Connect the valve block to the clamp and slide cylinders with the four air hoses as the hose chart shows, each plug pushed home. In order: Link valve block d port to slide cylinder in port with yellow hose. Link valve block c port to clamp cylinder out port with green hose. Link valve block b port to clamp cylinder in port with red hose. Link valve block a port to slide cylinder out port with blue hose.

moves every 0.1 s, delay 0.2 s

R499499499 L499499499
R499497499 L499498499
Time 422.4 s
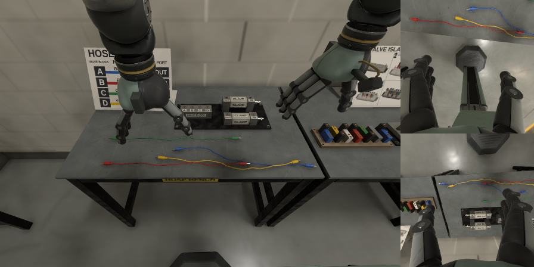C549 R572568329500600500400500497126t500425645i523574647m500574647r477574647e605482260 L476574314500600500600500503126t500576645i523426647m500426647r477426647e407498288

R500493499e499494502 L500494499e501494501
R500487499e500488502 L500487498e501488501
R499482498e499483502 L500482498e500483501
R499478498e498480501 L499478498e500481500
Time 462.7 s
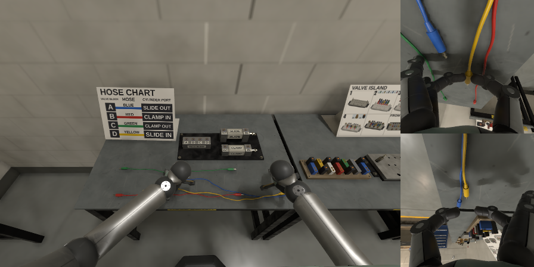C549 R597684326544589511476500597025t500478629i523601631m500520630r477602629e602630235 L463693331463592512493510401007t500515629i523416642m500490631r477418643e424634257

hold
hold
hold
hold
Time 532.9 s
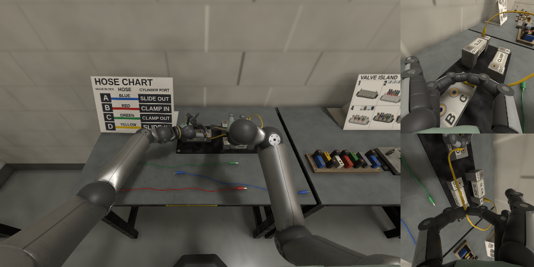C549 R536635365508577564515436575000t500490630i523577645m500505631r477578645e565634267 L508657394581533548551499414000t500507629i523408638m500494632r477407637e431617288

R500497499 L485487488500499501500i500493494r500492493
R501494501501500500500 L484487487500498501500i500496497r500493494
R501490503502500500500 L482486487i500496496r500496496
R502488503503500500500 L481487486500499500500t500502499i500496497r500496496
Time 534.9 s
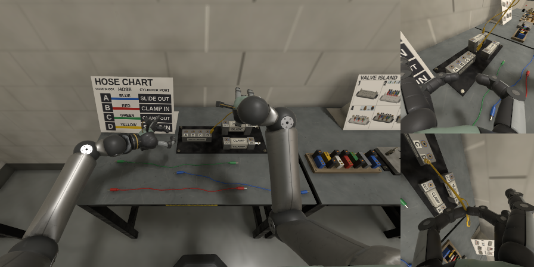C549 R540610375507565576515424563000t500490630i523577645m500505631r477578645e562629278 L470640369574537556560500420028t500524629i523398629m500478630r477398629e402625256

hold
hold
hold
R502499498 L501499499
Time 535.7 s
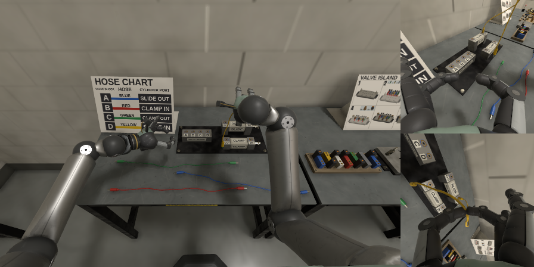C549 R540610375507565576515424563000t500490630i523577645m500505631r477578645e562629278 L470640368574537556560500420028t500524629i523398629m500478630r477398629e402625256

hold
hold
hold
hold
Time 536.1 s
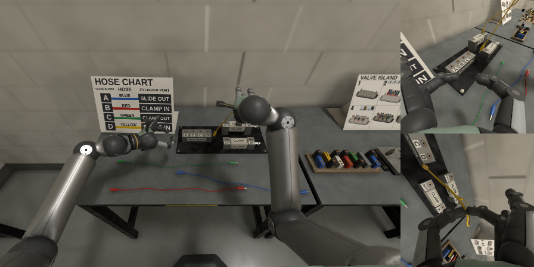C549 R540610375507565576515424563000t500490630i523577645m500505631r477578645e562629278 L470640368574537556560500420028t500524629i523398629m500478630r477398629e402625256

hold
hold
hold
hold
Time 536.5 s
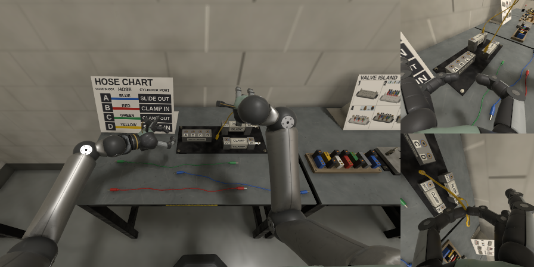C549 R540610375507565576515424563000t500490630i523577645m500505631r477578645e562629278 L470640368574537556560500420028t500524629i523398629m500478630r477398629e402625256

hold
hold
hold
hold
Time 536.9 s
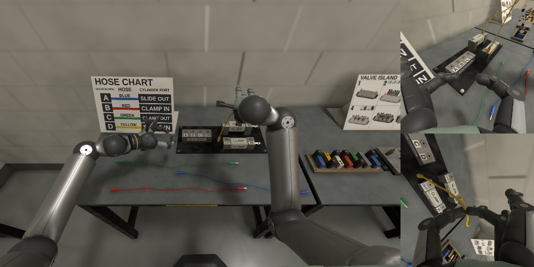C549 R540610375507565576515424563000t500490630i523577645m500505631r477578645e562629278 L470640368574537556560500420028t500524629i523398629m500478630r477398629e402625256

hold
hold
hold
hold
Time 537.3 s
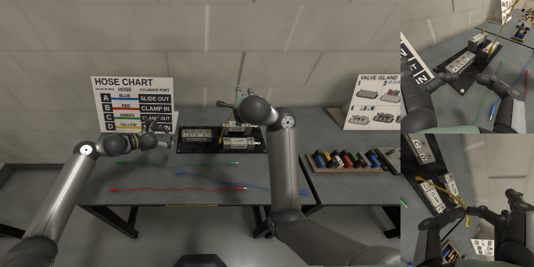C549 R540610375507565576515424563000t500490630i523577645m500505631r477578645e562629278 L470640368574537556560500420028t500524629i523398629m500478630r477398629e402625256

hold
hold
hold
hold
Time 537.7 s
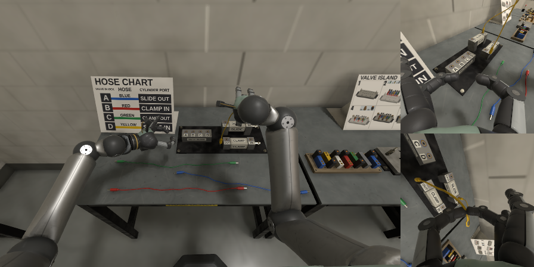C549 R540610375507565576515424563000t500490630i523577645m500505631r477578645e562629278 L470640368574537556560500420028t500524629i523398629m500478630r477398629e402625256

hold
hold
hold
hold
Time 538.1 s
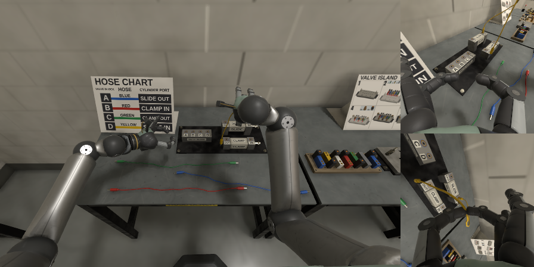C549 R540610375507565576515424563000t500490630i523577645m500505631r477578645e562629278 L470640368574537556560500420028t500524629i523398629m500478630r477398629e402625256

hold
hold
hold
hold
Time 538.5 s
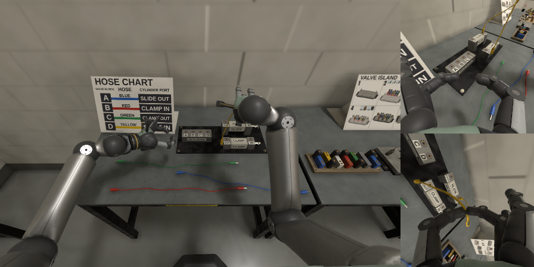C549 R540610375507565576515424563000t500490630i523577645m500505631r477578645e562629278 L470640368574537556560500420028t500524629i523398629m500478630r477398629e402625256

hold
hold
hold
hold
R499496500 L508501500
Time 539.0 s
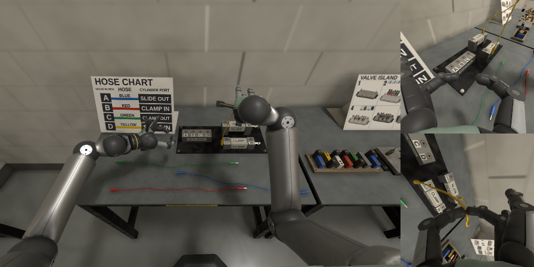C549 R540610375507565576515424563000t500490630i523577645m500505631r477578645e562629278 L470640368574537556560500420028t500524629i523398629m500478630r477398629e402625256

R498493501 L516503501500499501500m500499500
R497491503 L521504502
R496490504 L524505502500500501500
R495489504 L527506503499500501500
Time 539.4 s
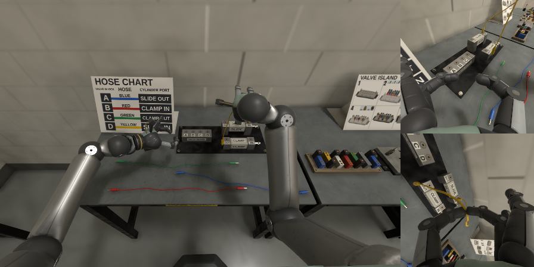C549 R539608376507565576515424563000t500490630i523577645m500505631r477578645e561628279 L474642369574538556560500420029t500524629i523398629m500477630r477398629e404626257

R495488504 L531506503
R496490503 L532506503499500501500
R498492502 L532507502
R499495500 L533507502499500501500
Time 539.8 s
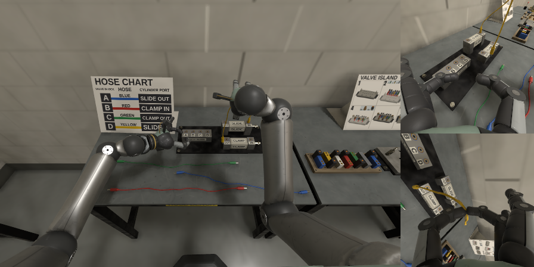C549 R537604378507565576515424563000t500490630i523577645m500505631r477578645e557626282 L487645371574539555560500420030t500525629i523398629m500477630r477398629e411628260

L533508502
L531508503500500501500
L530508503499500502500t500501500
L528507503
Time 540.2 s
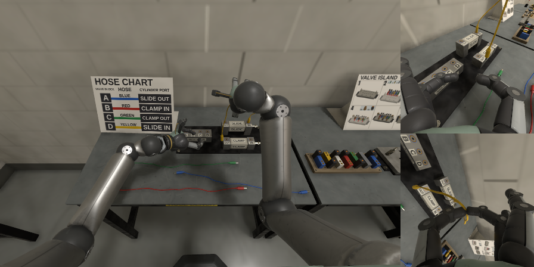C549 R536603379507565576515424563000t500490630i523577645m500505631r477578645e556625283 L501649373573541554560499420030t500525629i523398629m500477630r477398629e420630263

L524506502
L521505500
L517502500
L511501499499500501500
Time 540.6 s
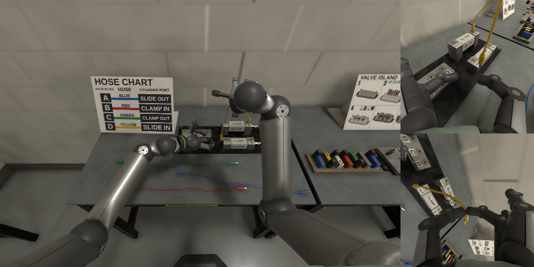C549 R536603379507565576515424563000t500490630i523577645m500505631r477578645e556625283 L511652374573542554560499420030t500525629i523398629m500477630r477398629e428631266

hold
R500499499
hold
hold
hold
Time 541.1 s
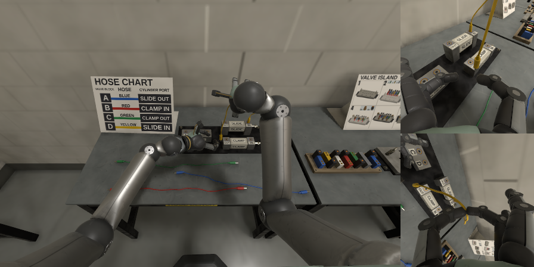C549 R536603379507565576515424563000t500490630i523577645m500505631r477578645e556625283 L516653374572544554560499420030t500525629i523398629m500477630r477398629e431631268

L508499496497499498500
L515500494494499496500
L516499497496500497500
L511499503t500499500
L509499505m500501500
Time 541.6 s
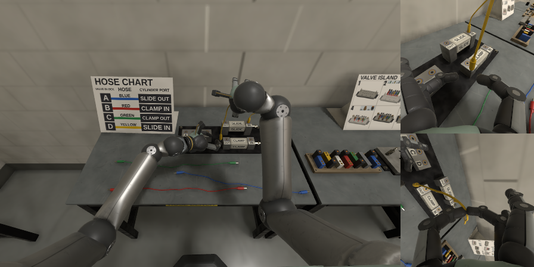C549 R536603379507565576515424563000t500490630i523577645m500505631r477578645e556625283 L520653373573544552561493421030t500525629i523398629m500477630r477398629e434631267

L509498505t500498500
L508499504i500501501m500502499r500501501
L507499503t500497499i500505505m500504498r500504503
L505499502t500498500i500499500m500502500r500499500
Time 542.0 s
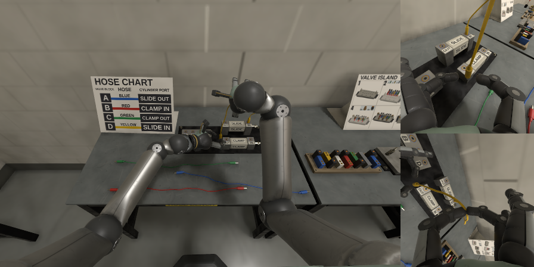C549 R536603379507565576515424563000t500490630i523577645m500505631r477578645e556625283 L524653375574544552560492421029t500524629i523398629m500477630r477398629e437630270

L503499501t500499500i500500499m500502500r500500501
Li500498498m500499502r500498499
Lm500501500
Lt500498499i500499499m500504499r500502502
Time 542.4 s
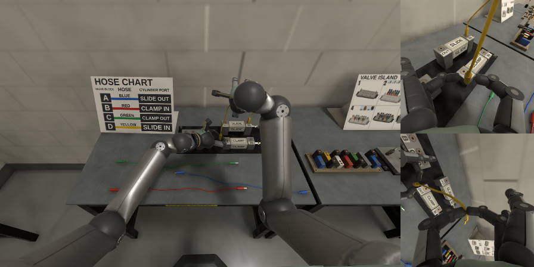C549 R536603379507565576515424563000t500490630i523577645m500505631r477578645e556625283 L526653377574544552560492421025t500522628i523399631m500480629r477398630e439629272

Lt500499500i500497497m500501500r500500499
Li500496496
Li500496496m500498501r500498498
Lr500496496
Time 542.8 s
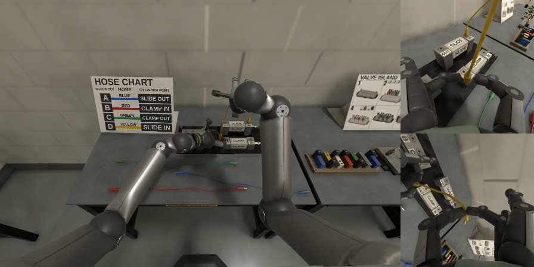C549 R536603379507565576515424563000t500490630i523577645m500505631r477578645e556625283 L526653377574544552560492421022t500521628i523401633m500482630r477399631e439629272

L499499499r500496496
Lr500496496
hold
hold
Lt500496500m500503500r500497497
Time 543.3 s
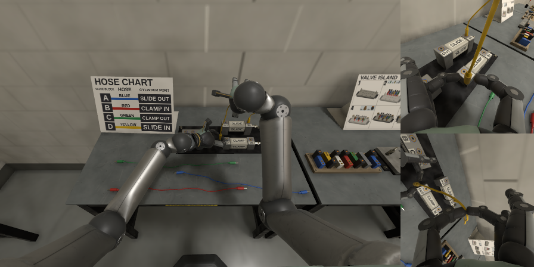C549 R536603379507565576515424563000t500490630i523577645m500505631r477578645e556625283 L526653377574544552560492421023t500521629i523401633m500480630r477400632e439629272

Lt500498499i500496497m500502499r500498498
Lt500497499i500499499m500506498r500501500
Lt500498500i500496497m500502500r500497497
Lt500499500i500498498m500501500
Lt500498499i500501501m500504499r500497497
Lt500499501i500499499m500502501r500494495
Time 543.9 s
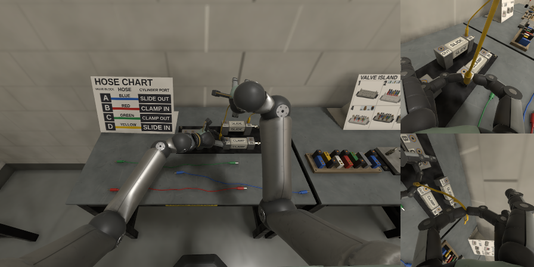C549 R536603379507565576515424563000t500490630i523577645m500505631r477578645e556625283 L526653377574544552560492421016t500519628i523399630m500484630r477403634e439629272

Lt500496501m500504501
Lt500496501m500503501
Lt500495500m500505500
Lt500500499m500501500
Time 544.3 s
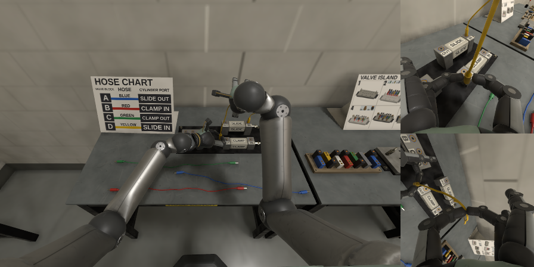C549 R536603379507565576515424563000t500490630i523577645m500505631r477578645e556625283 L526653377574544552560492421013t500517629i523400631m500487630r477400632e439629272

Lt500499499i500499499m500503498r500501501
Lt500498498i500502502m500506496r500504504
Lt500497498i500506505r500508507
Lt500496498i500508506m500506497
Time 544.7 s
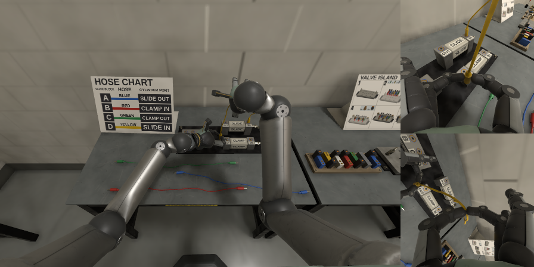C549 R536603379507565576515424563000t500490630i523577645m500505631r477578645e556625283 L526653377574544552560492421009t500515629i523400631m500488631r477398629e439629272

Li500508506r500507505
Li500506504r500507505
Li500506504
Li500506503r500507504
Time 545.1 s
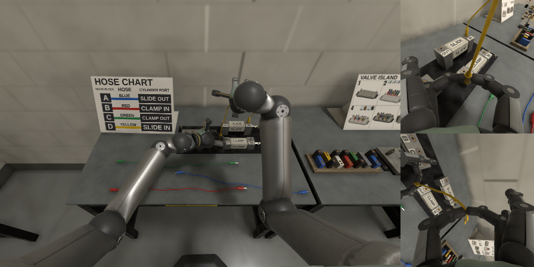C549 R536603379507565576515424563000t500490630i523577645m500505631r477578645e556625283 L526653377574544552560492421008t500515629i523408638m500489630r477407637e439629272

Li500506503
Li500505503r500505503
Lt500493496i500504502m500511494r500503502
Lt500488493i500502501m500518489
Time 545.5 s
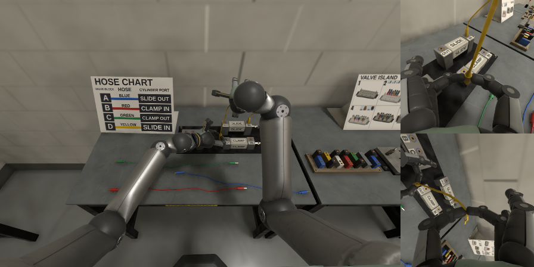C549 R536603379507565576515424563000t500490630i523577645m500505631r477578645e556625283 L526653377574544552560492421008t500515629i523415642m500489630r477414641e439629272

Lt500485491m500522485
Li500503501
Lm500523484r500501500
Li500504502
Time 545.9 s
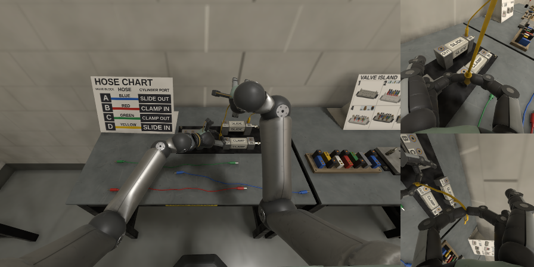C549 R536603379507565576515424563000t500490630i523577645m500505631r477578645e556625283 L526653377574544552560492421006t500514628i523418643m500489630r477416643e439629272

Lr500502501
Lr500503501
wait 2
R499500503 L499498501r500503501
R498501507 L497497503500501500500
R498501510 L496497505501502499500
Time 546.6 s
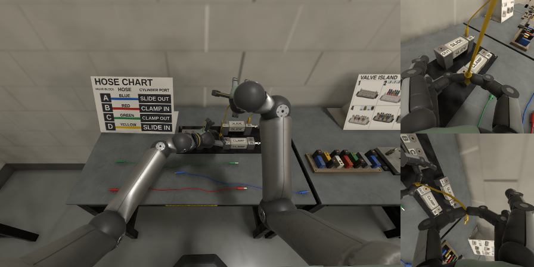C549 R536603379507565576515424563000t500490630i523577645m500505631r477578645e556625283 L526653377574544552560492421006t500514629i523422645m500490630r477420644e439629272

R497502512 L495497506
R497503513 L495496507501501500500
R497503514 L495496507501502500500
R497504515 L494497507502502499500
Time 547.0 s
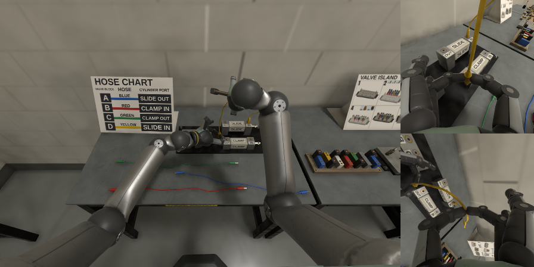C549 R535604384507565576515424563000t500490630i523577645m500505631r477578645e560622287 L525652379575543551559493419006t500514629i523422645m500490630r477422645e438628274

R496505516 L494497508502502499500
R496507516 L494498507
R496508516 L493498507501502500500
R496509517 L493499508502502499500
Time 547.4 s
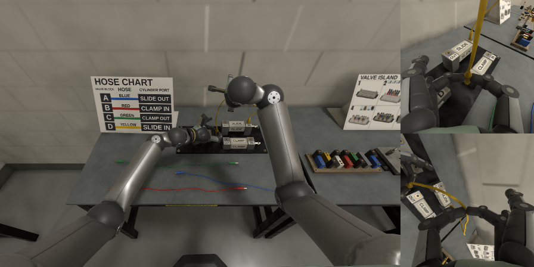C549 R534606390508565576515424563000t500490630i523577645m500505631r477578645e569617292 L523651382576541550557494418006t500514629i523422645m500490630r477423645e437626278

R496509518 L493499509502502499500
R496510519e520477515 L493500508502502500500
R496512519 L493501507502502500500
R496513518 L493502508501502499500
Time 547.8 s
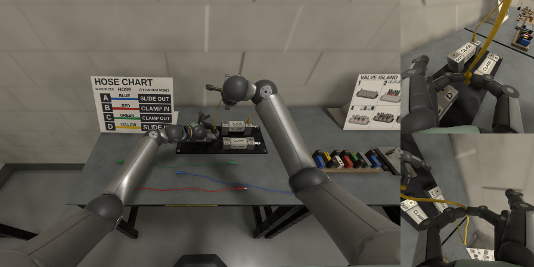C549 R532611399508565576515424563000t500490630i523577645m500505631r477578645e578610298 L519651387578539548554495416006t500514629i523422645m500490630r477423645e436623281

R496513517 L493503508501502499500
R496513516 L494503508502502500500
R496513516 L494504507502502500500
R496513515 L494504507501502499500
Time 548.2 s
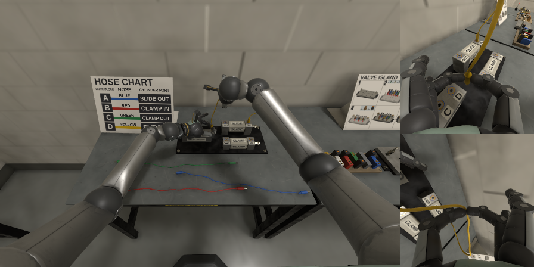C549 R530617408508565576516424563000t500490630i523577645m500505631r477578645e582602303 L516652391580537547551497414006t500514629i523422645m500490630r477423645e435620286

R496513513 L494504506501502500500
R496513512 L495504506
R497512511 L495504505501501500500
R498511510 L496503504501501499500
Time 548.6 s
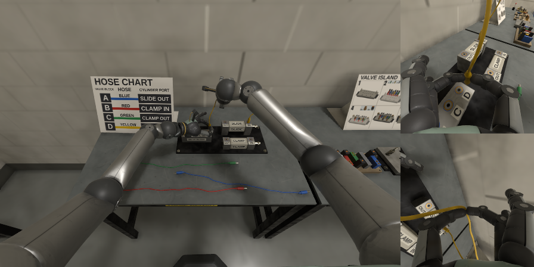C549 R528623415508565576515424563000t500490630i523577645m500505631r477578645e582597306 L514654394582536545549499413006t500514629i523422645m500490630r477423645e436615290

R498509508 L496502504501501499500
R499505503
hold
R500499498
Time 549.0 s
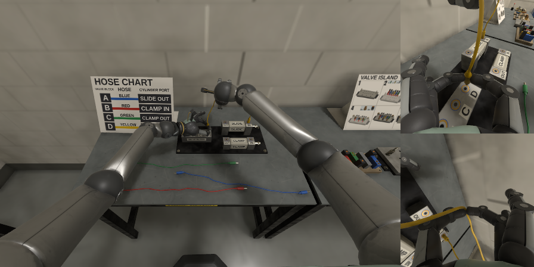C549 R527629421507565576515424563000t500490630i523577645m500505631r477578645e580595308 L512657397583535544547499412006t500514629i523422645m500490630r477423645e436611294

hold
hold
hold
R499499499
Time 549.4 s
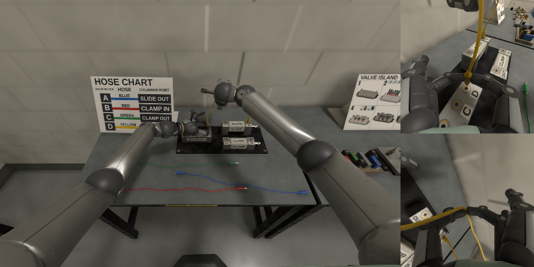C549 R527629421507565576515424563000t500490630i523577645m500505631r477578645e580595308 L512657397583535544547499412006t500514629i523422645m500490630r477423645e437611295

R498499499
hold
hold
hold
L500500498500500501500
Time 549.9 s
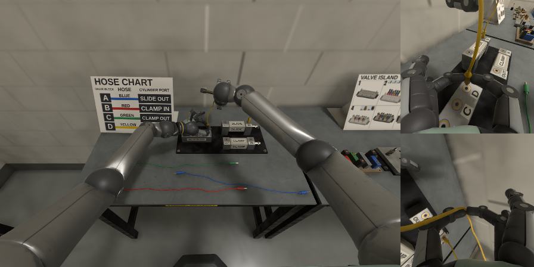C549 R527630421507565576515424563000t500490630i523577645m500505631r477578645e579595308 L512657397583535544547499412006t500514629i523422645m500490630r477423645e437611295

L500501498
L500501498499500502500
L500502498499500502500
L500502498500501502500
L500502498500501502500
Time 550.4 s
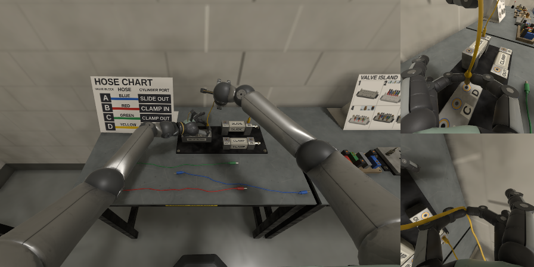C549 R527630421507565576515424563000t500490630i523577645m500505631r477578645e579595308 L512658397582537544547500412006t500514629i523422645m500490630r477423645e437611295

L499501498499500502500
L499501498499500502500
hold
L500499498
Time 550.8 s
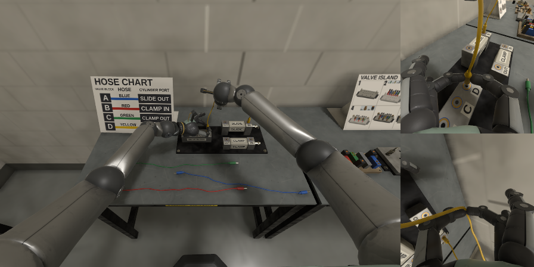C549 R527630421507565576515424563000t500490630i523577645m500505631r477578645e579595308 L512659397581539543546500411006t500514629i523422645m500490630r477423645e437610295

hold
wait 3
L500498497
hold
hold
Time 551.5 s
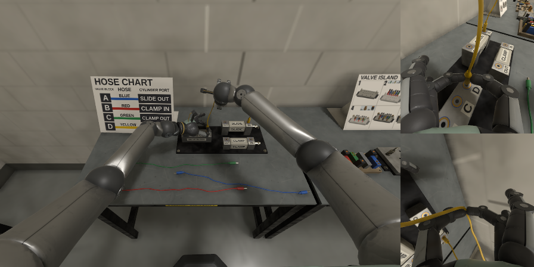C549 R527630421507565576515424563000t500490630i523577645m500505631r477578645e579595308 L512660397581540542546500411006t500514629i523422645m500490630r477423645e437610296

L500498498
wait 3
L500499498
L500501498
L501501499
L501501498
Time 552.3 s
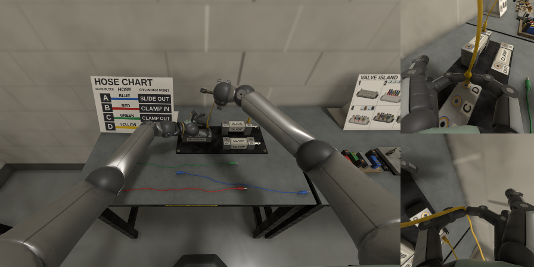C549 R527630421507565576515424563000t500490630i523577645m500505631r477578645e579595308 L512660397581540542546500411006t500514629i523422645m500490630r477423645e437610295

L500501498
L499502498
L500503497
hold
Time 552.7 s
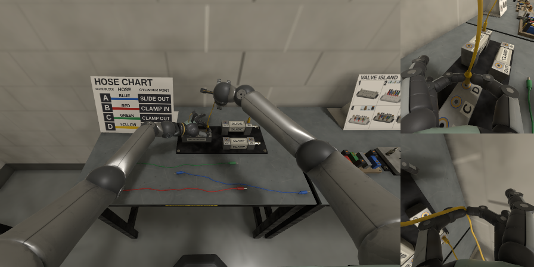C549 R527630421507565576515424563000t500490630i523577645m500505631r477578645e579595308 L512661397581540543546500411006t500514628i523422645m500490630r477423645e438610296

L500501498
hold
hold
L500501497
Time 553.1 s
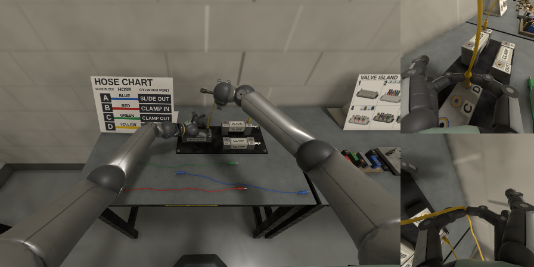C549 R527630421507565576515424563000t500490630i523577645m500505631r477578645e579595308 L512662397581540543546500411006t500513628i523422645m500490630r477423645e438609296

L500503498
L500505498
L501506499
L501506498499500501500
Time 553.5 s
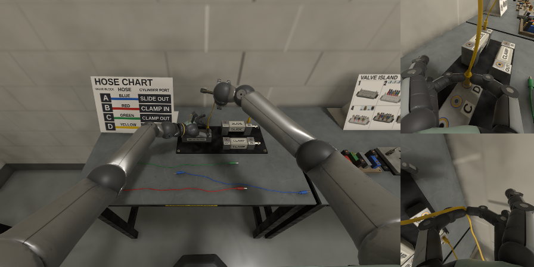C549 R527630421507565576515424563000t500490630i523577645m500505631r477578645e579595308 L512662398581540542546501411006t500513628i523422645m500490630r477423645e438609297

L500507497
L500508497
L499509497
L499510497
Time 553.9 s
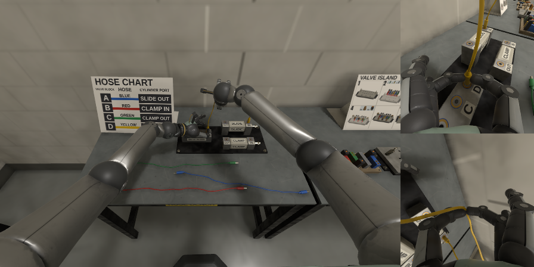C549 R527629421507565576515424563000t500490630i523577645m500505631r477578645e579595309 L513663398581540542546500411006t500513628i523422645m500490630r477423645e440607299

L499510497
L499511497
L499511497
L500498498500500500500
